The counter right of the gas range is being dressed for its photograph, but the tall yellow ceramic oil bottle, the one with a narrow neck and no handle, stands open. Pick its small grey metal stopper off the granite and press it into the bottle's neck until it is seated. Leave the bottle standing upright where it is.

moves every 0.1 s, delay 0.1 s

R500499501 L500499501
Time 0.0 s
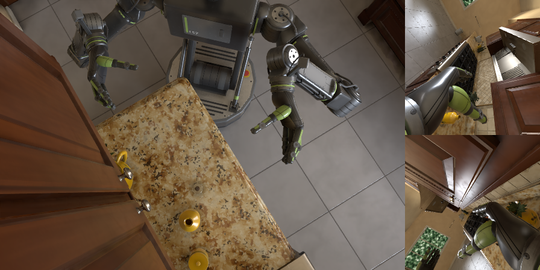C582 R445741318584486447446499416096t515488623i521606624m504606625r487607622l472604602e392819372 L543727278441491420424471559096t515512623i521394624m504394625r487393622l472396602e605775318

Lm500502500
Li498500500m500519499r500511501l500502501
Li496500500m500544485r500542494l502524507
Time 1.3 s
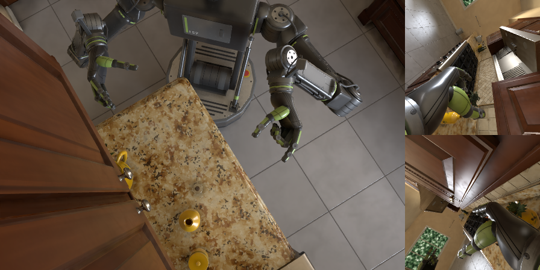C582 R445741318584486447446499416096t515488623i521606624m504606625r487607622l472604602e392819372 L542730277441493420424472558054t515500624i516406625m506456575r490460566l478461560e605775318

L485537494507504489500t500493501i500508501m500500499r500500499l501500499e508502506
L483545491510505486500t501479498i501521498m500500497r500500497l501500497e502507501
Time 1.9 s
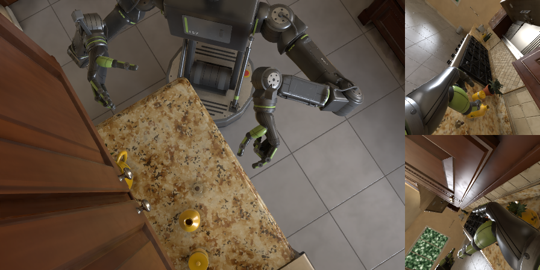C582 R445741318584486447446499416096t515488623i521606624m504606625r487607622l472604602e392819372 L531760271436529429424483562019t516477623i516430624m506456572r490460564l478461558e607778319

L478551490515507479500i499488501
L478552489515508479500
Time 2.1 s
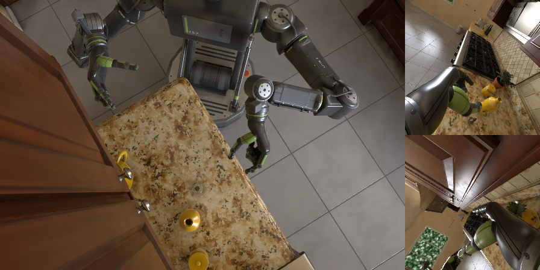C582 R445741318584486447446499416096t515488623i521606624m504606625r487607622l472604602e392819372 L526772269438547437425488565034t515487624i515419625m506456574r490460566l479461560e604780317

L478552489515508480500
L478552489514507480500
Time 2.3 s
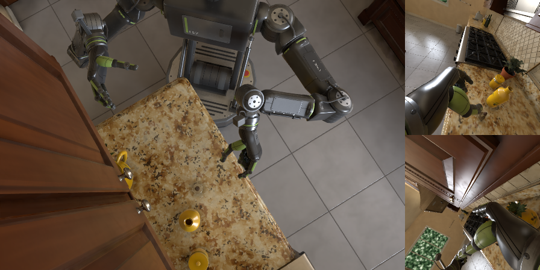C582 R445741318584486447446499416096t515488623i521606624m504606625r487607622l472604602e392819372 L521785267443563447427492568037t515489624i515418625m506456575r490460566l479461560e600781314

L477552488513507480500
L477552488512506481500
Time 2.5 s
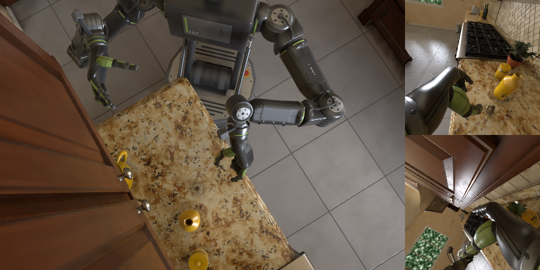C582 R445741318584486447446499416096t515488623i521606624m504606625r487607622l472604602e392819372 L516797264451576457430496571038t515490624i515417625m506456575r490460566l479461560e595783311

L478550488511505484500
L481547489509505487500
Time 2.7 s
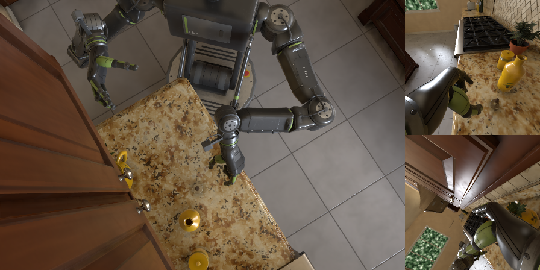C582 R445741318584486447446499416096t515488623i521606624m504606625r487607622l472604602e392819372 L512809261461586466433498574038t515490624i515417625m506456575r490460566l479461560e588785308

L485539491507504490500
L487531492505503493500
